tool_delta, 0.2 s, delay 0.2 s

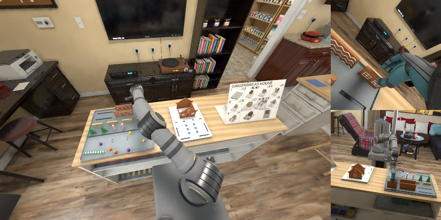R -198 607 621, 0 100 3, -18 -3 98, 29, tips 13 19 105, 20 60 106, 6 60 105. Base. Camera 1555, 0 76 65, 100 0 0

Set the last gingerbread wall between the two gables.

R498499514499500500498t500502500i500498500m500499500
